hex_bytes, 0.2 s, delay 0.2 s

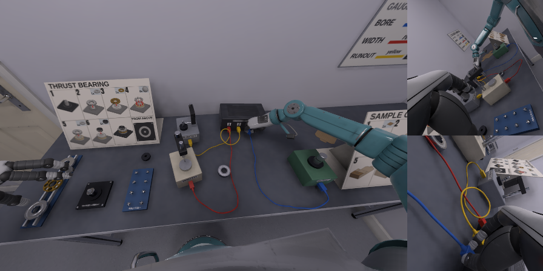R 229 495 463, -4 93 38, -100 -6 5, 3, tips 15 34 124, 16 58 125, 7 45 62. L -373 320 118, 30 94 17, -82 34 -45, 96, tips 15 12 123, 21 -106 124, 4 -106 125. Base. Camera 539, 0 75 66, 100 0 0

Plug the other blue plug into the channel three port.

7D9809809800800800FFF800800800800800800800800800800800800800800800000800800800800800800800800800800800800
